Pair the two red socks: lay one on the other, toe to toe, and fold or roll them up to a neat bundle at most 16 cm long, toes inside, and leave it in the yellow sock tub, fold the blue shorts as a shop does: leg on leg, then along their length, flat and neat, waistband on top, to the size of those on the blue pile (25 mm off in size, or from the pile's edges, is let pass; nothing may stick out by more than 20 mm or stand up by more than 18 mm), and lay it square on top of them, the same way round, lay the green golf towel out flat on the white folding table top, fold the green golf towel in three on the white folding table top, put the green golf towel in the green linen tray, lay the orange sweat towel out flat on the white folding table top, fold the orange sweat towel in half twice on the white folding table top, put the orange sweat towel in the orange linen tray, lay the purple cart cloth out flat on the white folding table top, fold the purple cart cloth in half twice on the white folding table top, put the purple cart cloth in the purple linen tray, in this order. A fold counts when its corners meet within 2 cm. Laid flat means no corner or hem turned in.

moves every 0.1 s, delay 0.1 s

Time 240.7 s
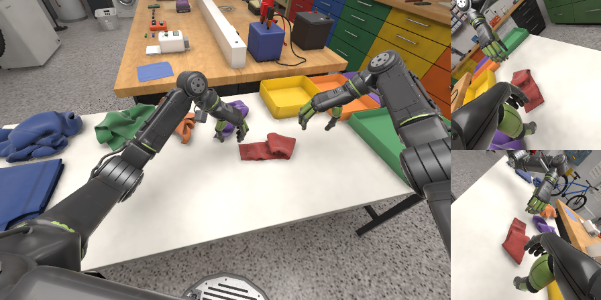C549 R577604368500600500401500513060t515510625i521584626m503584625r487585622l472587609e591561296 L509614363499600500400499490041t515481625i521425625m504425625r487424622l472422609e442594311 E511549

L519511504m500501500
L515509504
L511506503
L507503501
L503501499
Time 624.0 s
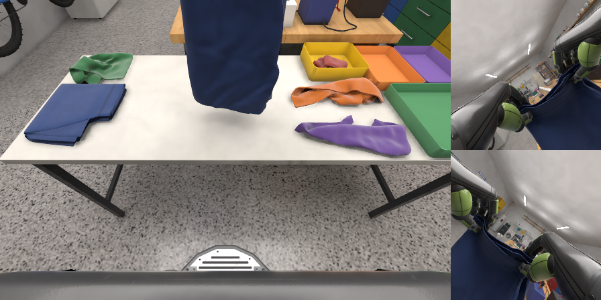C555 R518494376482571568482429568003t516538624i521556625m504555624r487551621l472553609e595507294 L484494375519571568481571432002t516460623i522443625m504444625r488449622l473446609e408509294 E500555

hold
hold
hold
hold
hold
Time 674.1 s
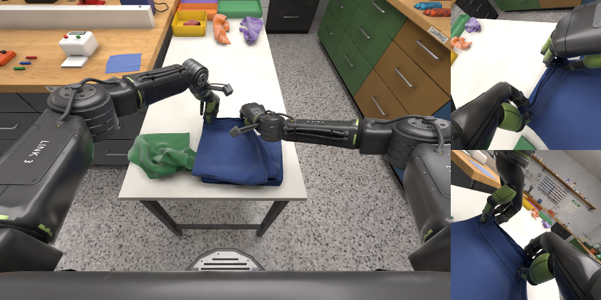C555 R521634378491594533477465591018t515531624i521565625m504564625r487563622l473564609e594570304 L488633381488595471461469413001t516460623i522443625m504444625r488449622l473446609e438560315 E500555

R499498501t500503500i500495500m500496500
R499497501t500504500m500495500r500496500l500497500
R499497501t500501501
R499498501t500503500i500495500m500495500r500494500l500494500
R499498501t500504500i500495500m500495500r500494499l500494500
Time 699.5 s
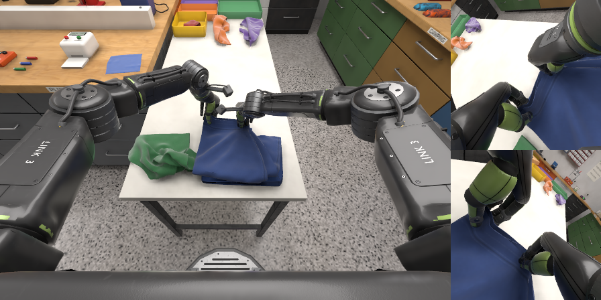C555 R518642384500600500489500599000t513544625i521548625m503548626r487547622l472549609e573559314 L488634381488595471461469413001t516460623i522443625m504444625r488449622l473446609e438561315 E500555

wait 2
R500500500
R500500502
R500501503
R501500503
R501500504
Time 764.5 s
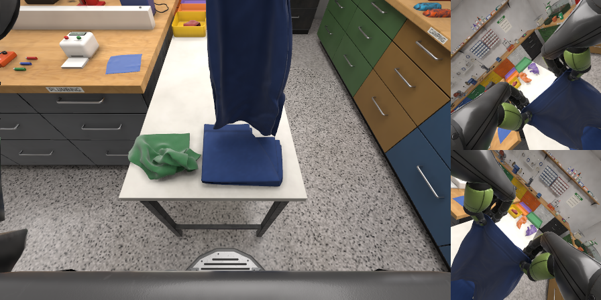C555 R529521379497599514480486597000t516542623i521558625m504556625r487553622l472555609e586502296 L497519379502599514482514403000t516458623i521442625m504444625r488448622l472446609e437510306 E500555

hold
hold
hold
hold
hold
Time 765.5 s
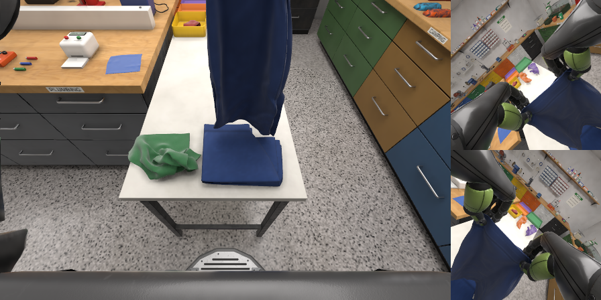C555 R529521379497599514480486597000t516542623i521558625m504556625r487553622l472555609e586502296 L497519379502599514482514403000t516458623i521442625m504444625r488448622l472446609e437510306 E500555

hold
hold
hold
hold
hold
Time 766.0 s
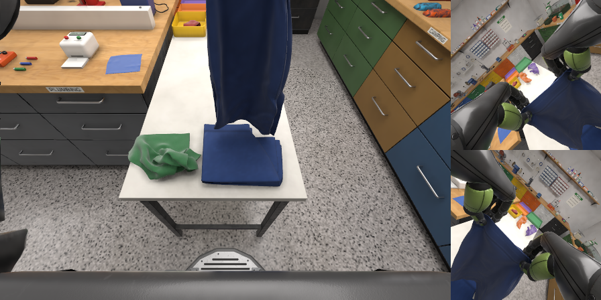C555 R529521379497599514480486597000t516542623i521558625m504556625r487553622l472555609e586502296 L497519379502599514482514403000t516458623i521442625m504444625r488448622l472446609e437510306 E500555

hold
hold
hold
R500498499 L498500499
R500501501e497499501 L499502501
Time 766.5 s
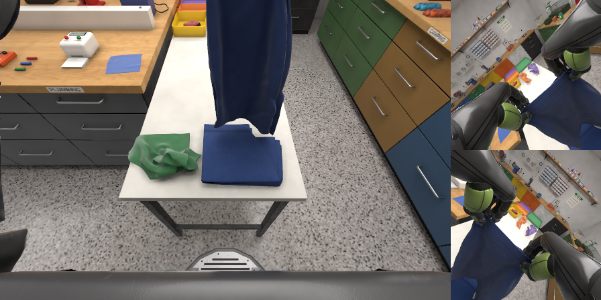C555 R529521379497599514480486597000t516542623i521558625m504556625r487553622l472555609e586502296 L497519379502599514482514403000t516458623i521442625m504444625r488448622l472446609e437510306 E500555

R499505503 L499506503500501500500
R500508504 L499510504
R500511504500499500500 L499512504500501500500
R500512503500498500500 L499513503500501500500
R499512502 L499513502500501500500
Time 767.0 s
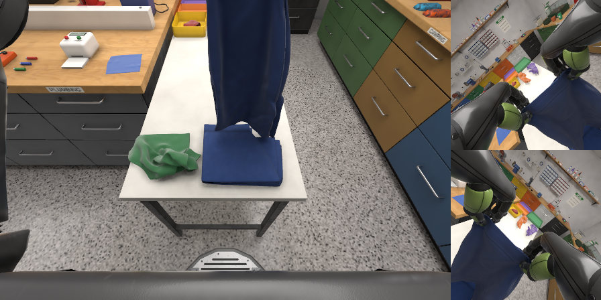C555 R529525381497599514480486597000t516542623i521558625m504556625r487553622l472555609e585503296 L497523381503599514480514403000t516458623i521442625m504444625r488448622l472446609e436512307 E500555

R499511500501498500500 L499511500500502500500
R499510498 L499510498
R498508494500499500500 L498509494500502500500
R497507490499498500500 L497508490
R496506487499498500500 L495507487499501500500
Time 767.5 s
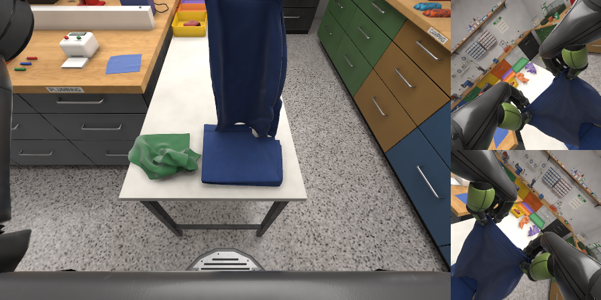C555 R528532381497599514477486596000t516542623i521558625m504556625r487553622l472555609e588506297 L497530381503599513477514404000t516458623i521442625m504444625r488448622l472446609e433516308 E500555

R495506484499498500500 L495507484498502500500
R496505483498498500500 L495506483498502500500
R496505482e504498496 L495506482498502500500
R495505483499499500500 L496505483499502500500e489501497
R495505484499498500500 L496505484499502500500
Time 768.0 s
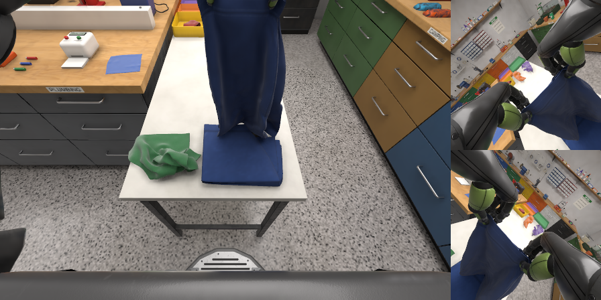C555 R526536374497599511473488596000t516542623i521558625m504556625r487553622l472555609e592506295 L494534373503599511474511404000t516458623i521442625m504444625r488448622l472446609e426519308 E500555

R496505485498498500500 L496505485499502501500
R496505486498498499500 L495507486498502501500
R496505486499498499500 L495506486
R495505486499498500500 L495505485499502500500
R495504485499498500500 L495505485499503500500
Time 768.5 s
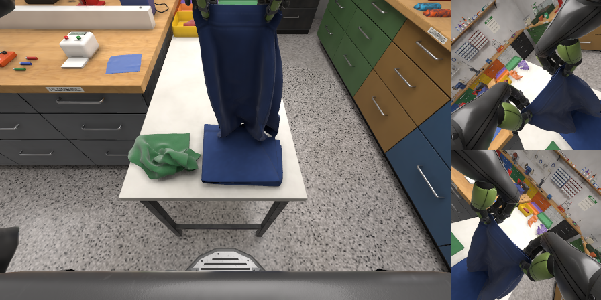C555 R524539366497600509470491595000t516542623i521558625m504556625r487553622l472555609e595506293 L492538366502600509471509405000t516458623i521442625m504444625r488448622l472446609e420520306 E500555

R495504485499498500500 L495506485499502500500
R496504485499498500500 L496506485499502500500
R497505486499498500500 L497506486499502500500
R497505486499498500500e503499497 L497506486499502501500
R497506486499498499500 L497507486
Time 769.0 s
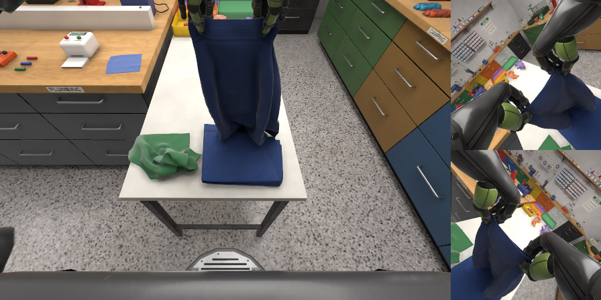C555 R522543359497600507466492594000t516542623i521558625m504556625r487553622l472555609e597507292 L490542359503600507467508406000t516458623i521442625m504444625r488448622l472446609e414523305 E500555

R497507486 L497508486499501500500
R497508486499499500500 L497509487498502500500
R498508486499498500500 L497510487
R498508487 L497510487499501500500
R498508487499499500500 L497509487499501501500
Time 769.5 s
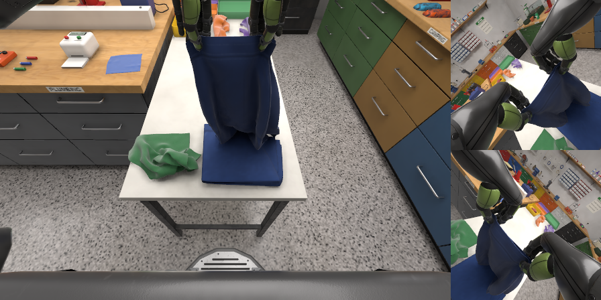C555 R521547352498600506463494593000t516542623i521558625m504556625r487553622l472555609e599507291 L489547352502600505465506407000t516458623i521442625m504444625r488448622l472446609e410525303 E500555

R498508487499499500500 L498509486499501501500e493501497
R498507487499499500500 L498508486499501500500
R498506486499499499500 L498506486499502500500
R499504486499499499500 L499505486
R499502485499499500500 L499502485
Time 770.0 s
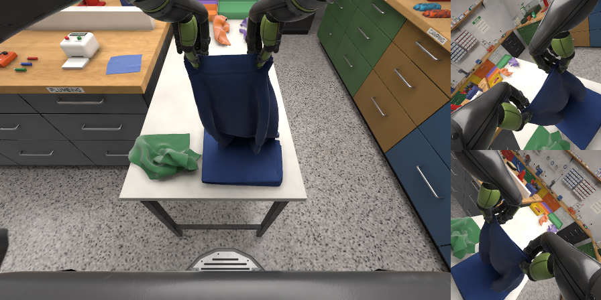C555 R519553344498600504461496592000t516542623i521558625m504556625r487553622l472555609e601508290 L488553344501600503462504408000t516458623i521442625m504444625r488448622l472446609e406527301 E500555

R499501484499499500500 L498501484499501501500
R499500484499498500500 L499500484
R499499485 L499500486499501500500
R499499488e500496496 L499499488499501500500
R499499491499500499500 L499499490
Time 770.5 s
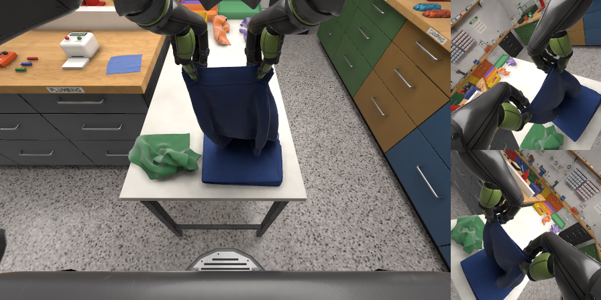C555 R519554338498600502459497591000t516542623i521558625m504556625r487553622l472555609e603508289 L487554337501600502461503408000t516458623i521442625m504444625r488448622l472446609e404527300 E500555

R499499493 L499499493
L499499496
hold
hold
hold
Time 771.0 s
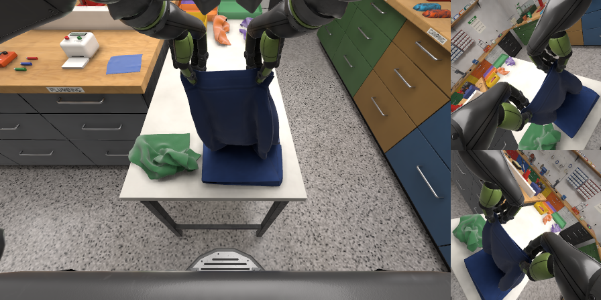C555 R519554335499600502459498591000t516542623i521558625m504556625r487553622l472555609e603506288 L487554335501600502460502408000t516458623i521442625m504444625r488448622l472446609e403527300 E500555

L500498499500501500500
R500498498
hold
L500499498
hold
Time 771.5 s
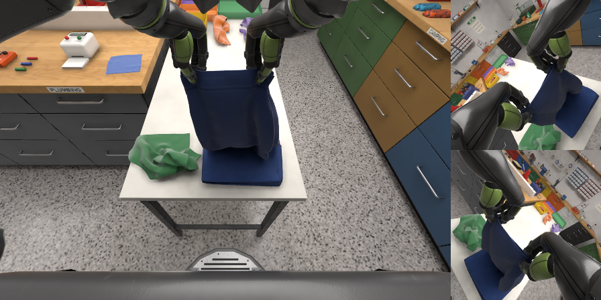C555 R519554335499600501459498591000t516542623i521558625m504556625r487553622l472555609e603506288 L487554335501600502460502409000t516458623i521442625m504444625r488448622l472446609e403527300 E500555

hold
L500499499
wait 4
R500499497 L500499497
R500499495500499500500 L500498495
R500498494 L500498494
R500498493 L500498492
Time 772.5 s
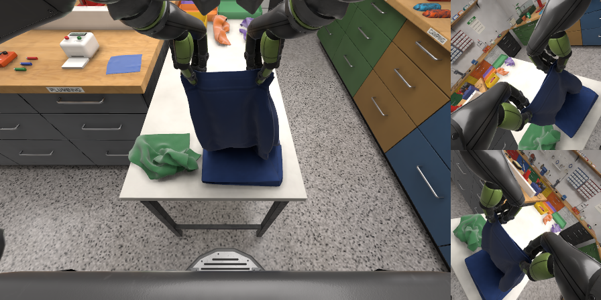C555 R519554334499600501459498591000t516542623i521558625m504556625r487553622l472555609e603506287 L487554334501600502460502409000t516458623i521442625m504444625r488448622l472446609e403527300 E500555

R501498492 L500498491499501501500
R501499492499499500500 L500498492
R500499492 L501498492
R500499492 L501499491499501500500
R500498492500499500500 L500499492
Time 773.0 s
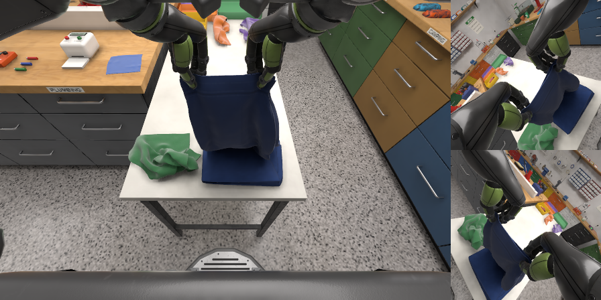C555 R519554331499600501458499591000t516542623i521558625m504556625r487553622l472555609e604506286 L487554331500600501459501409000t516458623i521442625m504444625r488448622l472446609e403526300 E500555

R500498493 L500499494
R500499495 L500498495
R500499496499500500500 L500498496
hold
hold
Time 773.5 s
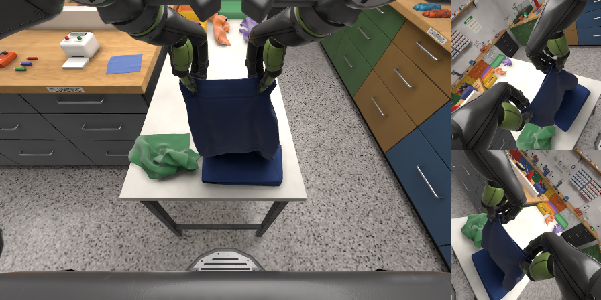C555 R519554328499600500457500590000t516542623i521558625m504556625r487553622l472555609e605506286 L487554328500600500458500409000t516458623i521442625m504444625r488448622l472446609e403526299 E500555

hold
hold
L500499498
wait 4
R500495501 L500495501
R500490504501501500500 L500490505501500500500
R500486507502501500500 L501486508501499499500
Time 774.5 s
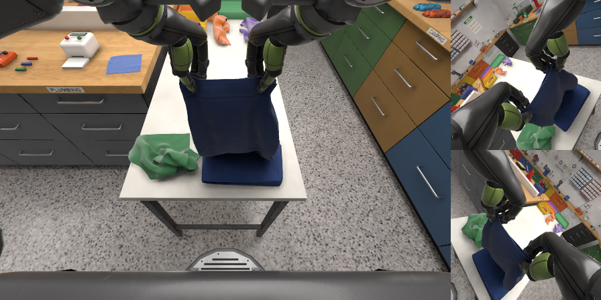C555 R519553329499600500457500590000t516542623i521558625m504556625r487553622l472555609e605506286 L487553328500600500458500409000t516458623i521442625m504444625r488448622l472446609e403526299 E500555

R501483510502501500500 L501483510502498499500
R501481512502502501500 L501481512502498499500e505491499
R501480513502502501500e495495499 L501480513502498499500
R502480514503502501500e495494499 L502480514502498499500
R502481515503502501500 L502481516503498499500
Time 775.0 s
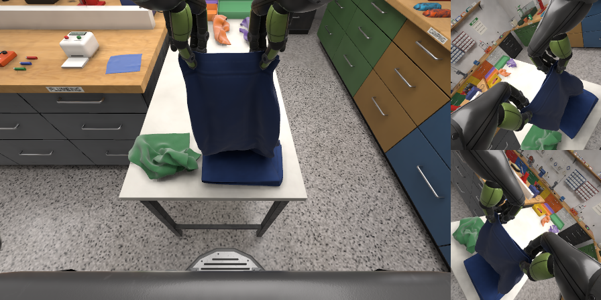C555 R520545335499600503460497591000t516542623i521558625m504556625r487553622l472555609e603504285 L488544335501600502461503408000t516458623i521442625m504444625r488448622l472446609e406521299 E500555

R501483516502502501500 L501483516503498499500
R501484516502502501500 L501483516503498499500
R501484516503502501500 L501484516503498499500
R502485516503502500500 L501485516503498499500
R502486517503502501500 L501485518503498499500
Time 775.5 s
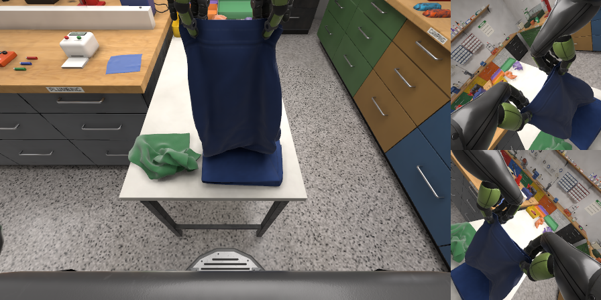C555 R520536345497600507463492593000t516542623i521558625m504556625r487553622l472555609e600502286 L489535344503600507464508407000t516458623i521442625m504444625r488448622l472446609e410518301 E500555

R502486518503502501500 L502485519502498499500
R503486519503502501500 L502486519503498499500
R503486519503502501500e491496504 L502486519503498499500
R502486519503502501500 L502486519503498499500
R502486520503502501500 L502486519503498499500
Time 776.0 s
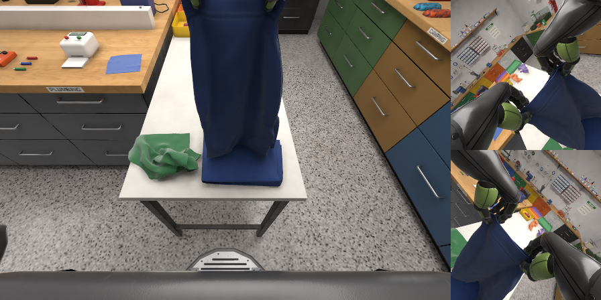C555 R522529356496599512467487593000t516542622i521558625m504556625r487553622l472555609e596501288 L490528356504599512468512406000t516458623i521442625m504444625r488448622l472446609e415516302 E500555

R502488521503503501500 L502487520503498499500
R502490520503503501500 L502489521503498499500
R501492521503502501500 L501492521504498499500
R501494521504501501500 L501494521504498499500
R501496521504502501500 L501496521504498499500e510499503
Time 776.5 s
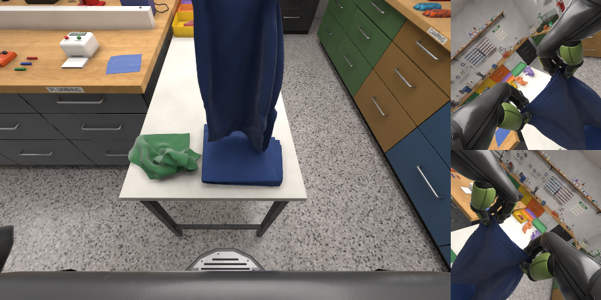C555 R523524368495598517471482594000t516542622i521558625m504556625r487553622l472555609e591501292 L491522368505598517472518406000t516458623i521442625m504444625r488448622l472446609e421515304 E500555

R501497521504502501500 L501498521504498499500e510499503
R501498522504502501500 L500498522504498499500
R501499523505502501500e489503508 L500499524505498499500
R501500524505502501500e489503508 L501500524505498499500
R502500524505502501500 L501500523505498498500
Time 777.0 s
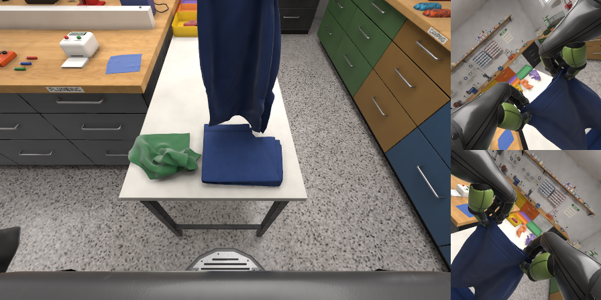C555 R523523381494597524474475593000t516542622i521558625m504556625r487553622l472555609e587503296 L492521381506597524475525406000t516458623i521442625m504444625r488448622l472446609e427515306 E500555

R501500523505502501500 L501500522505498498500
R500500521505502501500 L500501521505498499500t501491497
R500502518505501501500 L501502517505499499500
R500504514505500501500 L500504514504499499500
R500509510504500501500 L500509511504500499500
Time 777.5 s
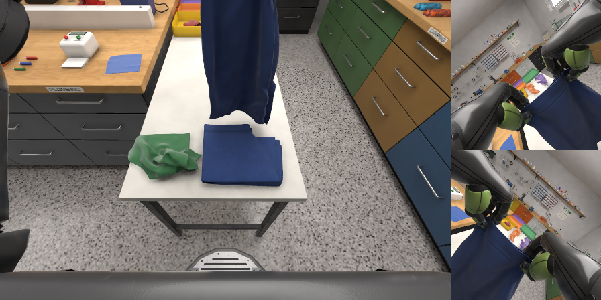C555 R524524394493594532478467592000t516542622i521558625m504556625r487553622l472555609e582506300 L492522394507594532479533408000t516458623i521442625m504444625r488448622l472446609e432517308 E500555

R500512506 L500512507
R500512504502500501500 L499511504502500499500
R499507502 L499508501
R500503500 L499504499501500500500
hold
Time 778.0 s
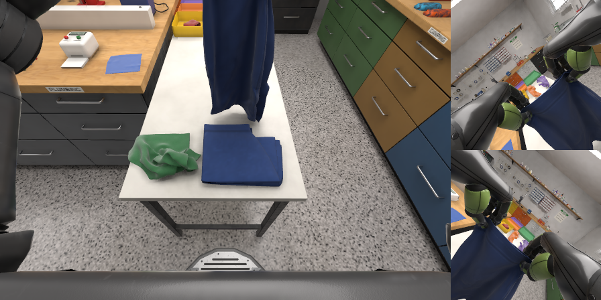C555 R524530399491593537478462590000t516542622i521558625m504556625r487553622l472555609e583510302 L493528399509593536479537409000t516458623i521442625m504444625r488448622l472446609e431522310 E500555

hold
hold
hold
hold
hold
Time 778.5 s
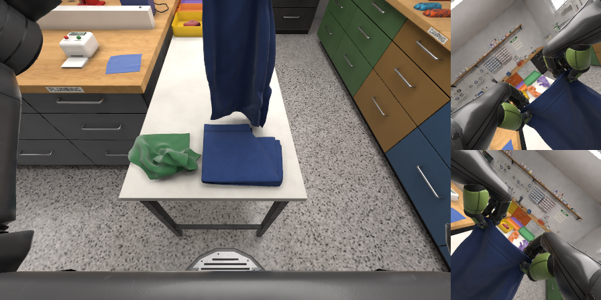C555 R524530399491593537478462590000t516542622i521558625m504556625r487553622l472555609e583510302 L492529399508593536479537410000t516458623i521442625m504444625r488448622l472446609e431522310 E500555

hold
hold
hold
hold
hold
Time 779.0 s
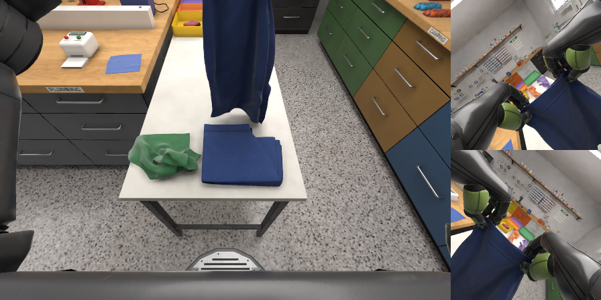C555 R524530399491593537478462590000t516542622i521558625m504556625r487553622l472555609e583510302 L492529399508593536479537410000t516458623i521442625m504444625r488448622l472446609e431522310 E500555

hold
hold
hold
hold
hold
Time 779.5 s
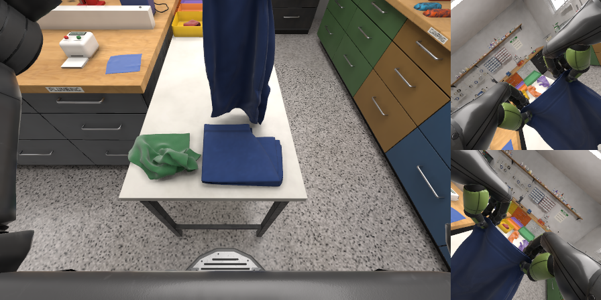C555 R524530399491593537478462590000t516542622i521558625m504556625r487553622l472555609e583510302 L492529399508593536479537410000t516458623i521442625m504444625r488448622l472446609e431522310 E500555

hold
hold
hold
hold
hold
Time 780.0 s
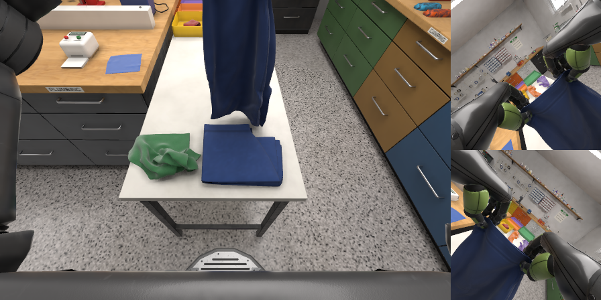C555 R524530399491593537478462590000t516542622i521558625m504556625r487553622l472555609e583510302 L492529399508593536479537410000t516458623i521442625m504444625r488448622l472446609e431522310 E500555

hold
hold
hold
hold
hold
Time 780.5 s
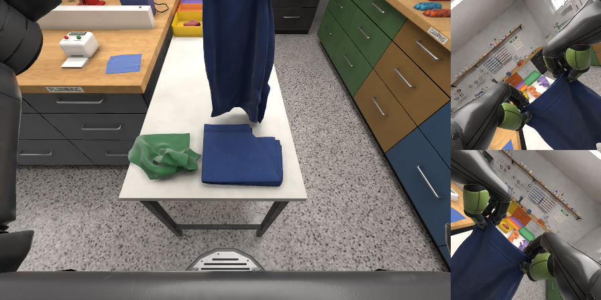C555 R524530399491593537478462590000t516542622i521558625m504556625r487553622l472555609e583510302 L492529399508593536479537410000t516458623i521442625m504444625r488448622l472446609e431522310 E500555

hold
hold
hold
hold
hold
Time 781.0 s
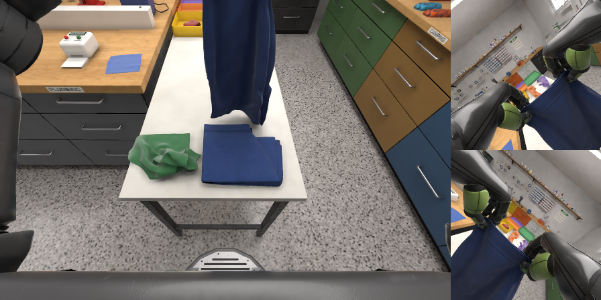C555 R524530399491593537478462590000t516542622i521558625m504556625r487553622l472555609e583510302 L492529399508593536479537410000t516458623i521442625m504444625r488448622l472446609e431522310 E500555

hold
hold
hold
hold
hold
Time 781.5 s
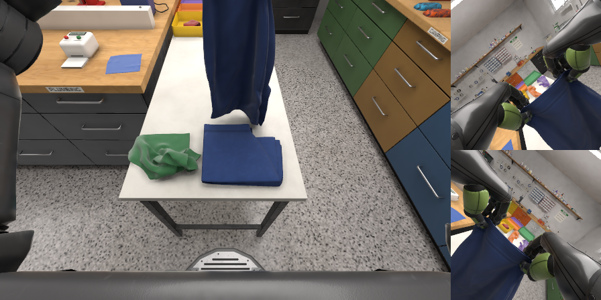C555 R524530399491593537478462590000t516542622i521558625m504556625r487553622l472555609e583510302 L492529399508593536479537410000t516458623i521442625m504444625r488448622l472446609e431522310 E500555

hold
hold
hold
hold
hold
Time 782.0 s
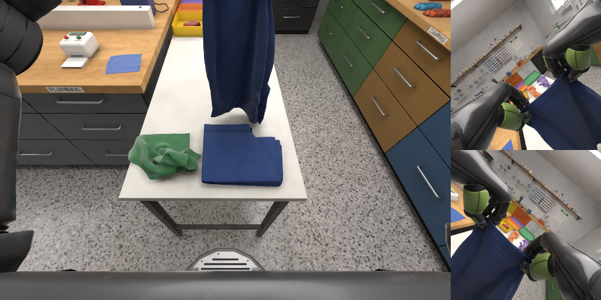C555 R524530399491593537478462590000t516542622i521558625m504556625r487553622l472555609e583510302 L492529399508593536479537410000t516458623i521442625m504444625r488448622l472446609e431522310 E500555

hold
hold
hold
hold
hold
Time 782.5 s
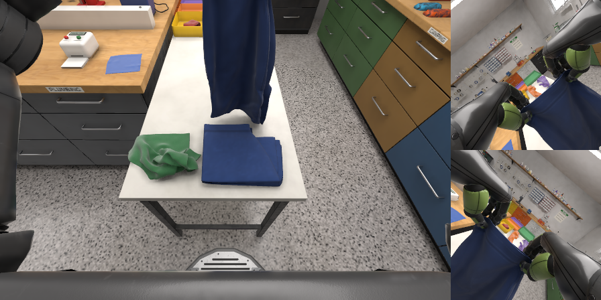C555 R524530399491593537478462590000t516542622i521558625m504556625r487553622l472555609e583510302 L492529399508593536479537410000t516458623i521442625m504444625r488448622l472446609e431522310 E500555

hold
hold
hold
hold
hold
